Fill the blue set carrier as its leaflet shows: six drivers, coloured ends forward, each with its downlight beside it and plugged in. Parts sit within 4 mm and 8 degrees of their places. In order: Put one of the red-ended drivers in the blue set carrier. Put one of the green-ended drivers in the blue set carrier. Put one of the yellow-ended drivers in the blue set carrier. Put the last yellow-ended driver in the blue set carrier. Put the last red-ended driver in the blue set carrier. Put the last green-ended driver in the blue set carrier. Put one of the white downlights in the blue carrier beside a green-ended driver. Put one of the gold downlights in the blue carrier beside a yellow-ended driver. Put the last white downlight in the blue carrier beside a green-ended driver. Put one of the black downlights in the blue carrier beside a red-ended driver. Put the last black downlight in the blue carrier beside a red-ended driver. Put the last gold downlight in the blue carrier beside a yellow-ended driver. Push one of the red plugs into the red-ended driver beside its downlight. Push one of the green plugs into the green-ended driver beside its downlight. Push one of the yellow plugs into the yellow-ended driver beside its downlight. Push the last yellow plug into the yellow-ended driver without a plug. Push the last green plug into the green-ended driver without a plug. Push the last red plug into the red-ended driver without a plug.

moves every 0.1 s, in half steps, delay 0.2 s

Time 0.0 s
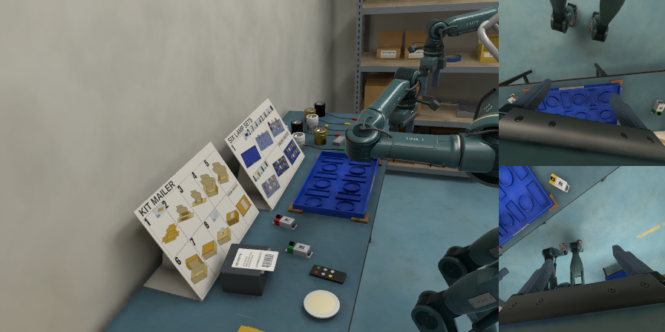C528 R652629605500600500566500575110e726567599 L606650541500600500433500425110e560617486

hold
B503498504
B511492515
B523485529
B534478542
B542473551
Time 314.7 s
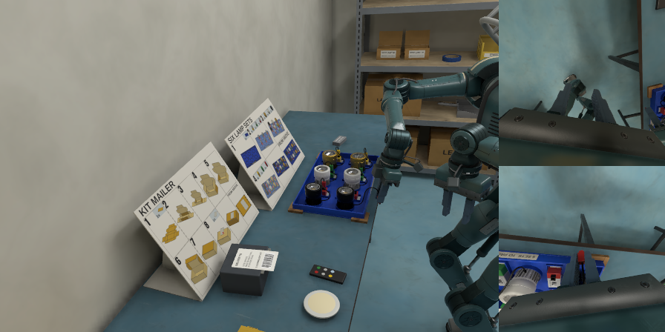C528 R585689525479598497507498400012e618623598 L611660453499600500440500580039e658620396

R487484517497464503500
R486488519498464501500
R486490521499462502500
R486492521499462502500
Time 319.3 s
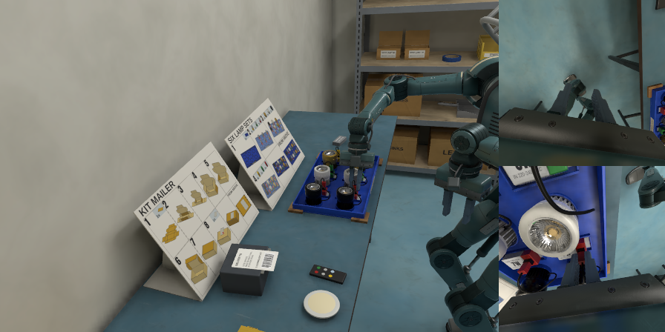C528 R571691545488595471593500462012e625628618 L612660453499600500440500580039e658620396

R500526500
hold
R500528500
R500530500
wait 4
R500526500
R500522500
R500518500
R500512500
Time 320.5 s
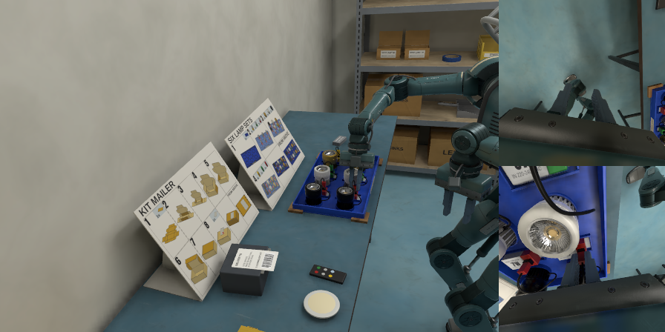C528 R571692545488595471593500462012e625628618 L612660453499600500440500580039e658620396

R500508500
R500502500
R500498500
R500496500
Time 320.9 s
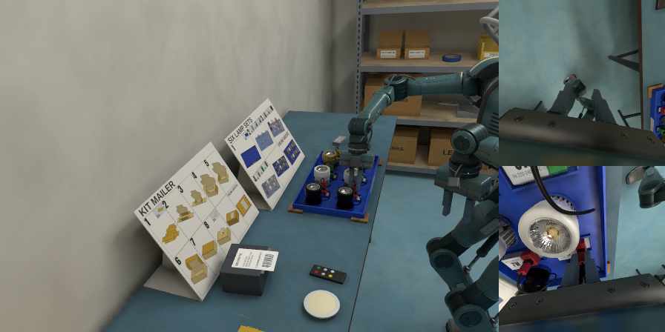C528 R571691545488595471593500462012e625628618 L611660453499600500440500580039e658620396

hold
hold
hold
hold
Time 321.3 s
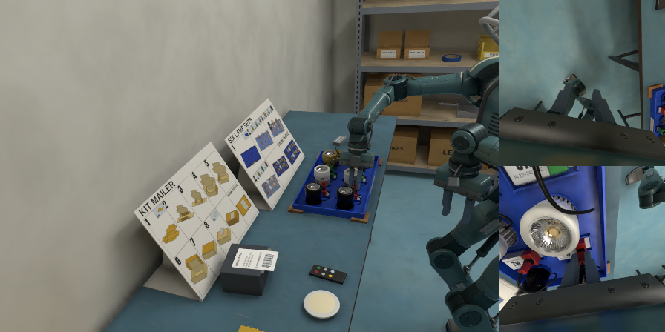C528 R571691545489595472593500462012e625628617 L611660453499600500440500580039e657620396

hold
R500502500
R500506500
hold
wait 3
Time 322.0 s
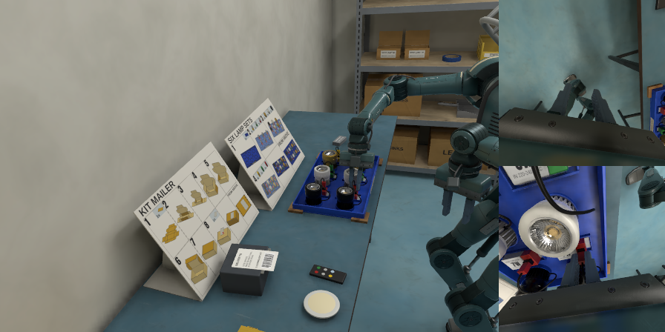C528 R571691545488595472593500462012e625628617 L611660453499600500440500580039e658620396

R500502500500500500514
R500502500500500500509
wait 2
R500500500
hold
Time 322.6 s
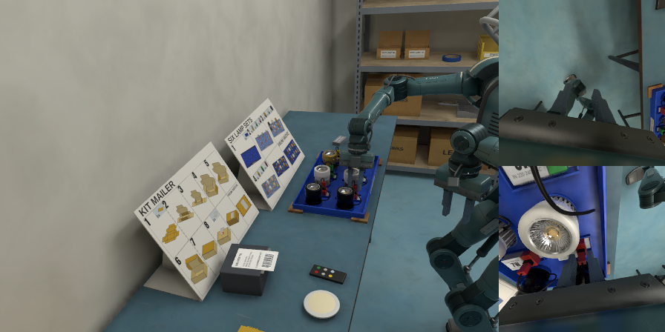C528 R571692545488595472593500462021e625628617 L611660453500600500440500580039e658620396

hold
R501492502500500500504
R503480505
R505462510500502500500
R508446515502502499508
R511432513507504496500
R516426515512506493505
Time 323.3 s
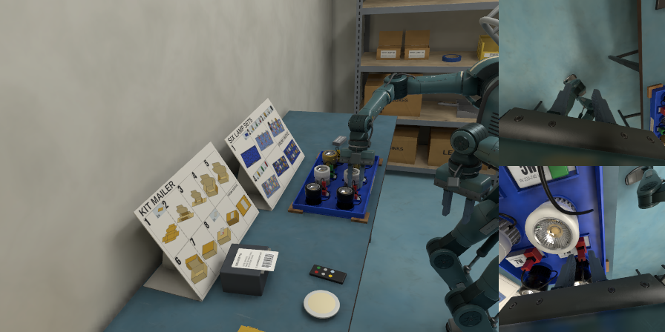C528 R572686546488595472592500461029e626624620 L611660453500600500440500580039e658620396

R528434527512508493500
R539448545512508493503
R548468564510506495500
R553482576508506494503
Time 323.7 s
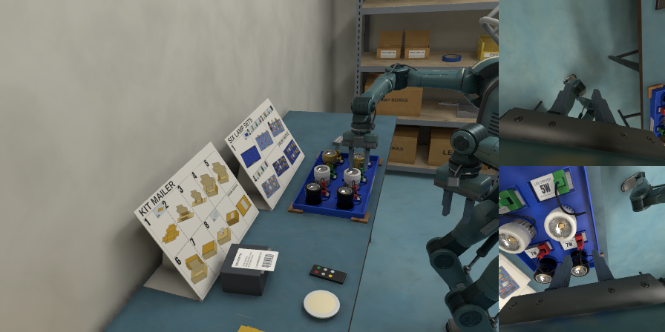C528 R576672551491598480590500457041e628616623 L611660453500600500440500580039e658620396

R556490581508506494500
R557490583508504494500
R559488584507504496500
R558488581507504496505
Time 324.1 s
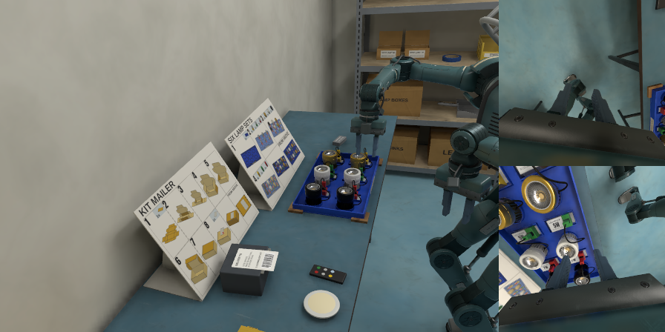C528 R588668567494599486588499453044e638613637 L611660453500600500440500580039e658620396

R558488581508504494500e564488552
R557490583508504494500
R556492587507504496500
R554496586505504497504
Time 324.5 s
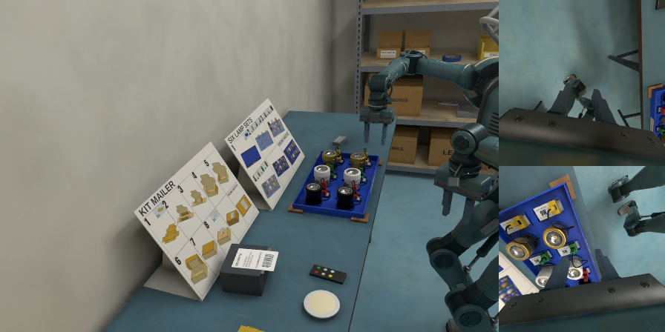C528 R600665584496600492587499451049e652611648 L611660453499600500440500580039e658620396

R552498586503502497500
R552500588503502497500
R552500588
R550498587502500499500
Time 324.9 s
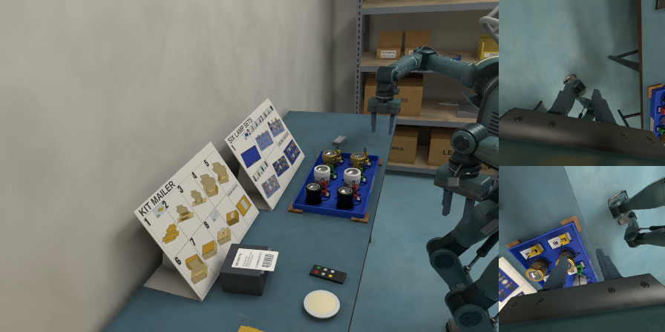C528 R611664603498600495586499449053e671614657 L611660453500600500440500580039e658620396

R550498587505500497500
R548500587505502497504
R550500587
R554498586502502499500
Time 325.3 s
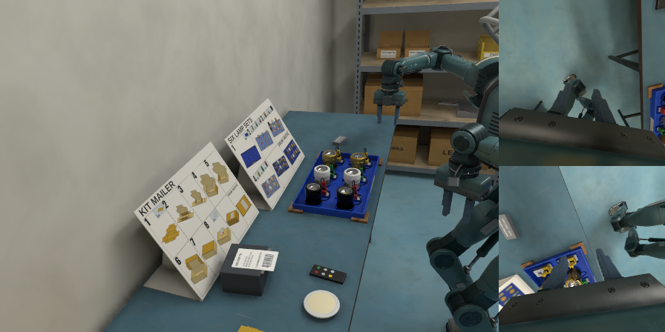C528 R621664619498600497586500448053e685616661 L611660453499600500440500580039e658620396

R552498586
R550498585502502499503e571518491
R550498585
R547498582503502497500
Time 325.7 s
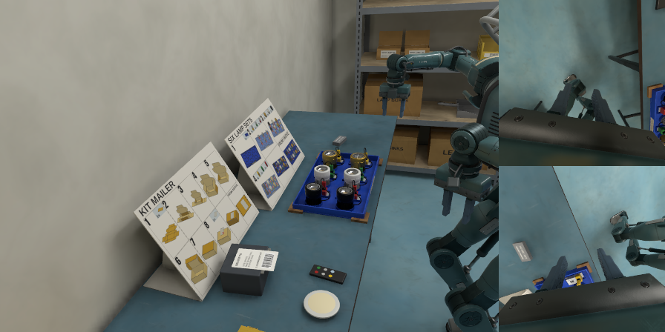C528 R632664637499600498585500447057e704619661 L611660453499600500440500580039e658620396

R537498565
R525500543502500499500e523510492 Le500498500
R512498522
hold
